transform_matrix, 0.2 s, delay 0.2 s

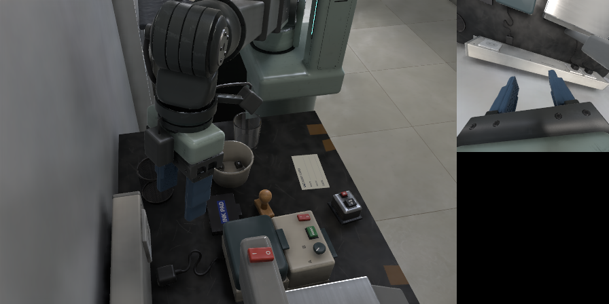R 431 847 399, 14 10 -99, -49 87 2, 56. Camera 430 1193 818, -13 -70 -70, -98 18 0
matrix: -0.861 -0.490 0.136 0.431 -0.480 0.871 0.100 0.847 -0.167 0.021 -0.986 0.399; gripper: 0.056

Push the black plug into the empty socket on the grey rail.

matrix: -0.356 -0.884 0.303 0.458 -0.887 0.422 0.188 0.794 -0.294 -0.202 -0.934 0.363; gripper: 0.053
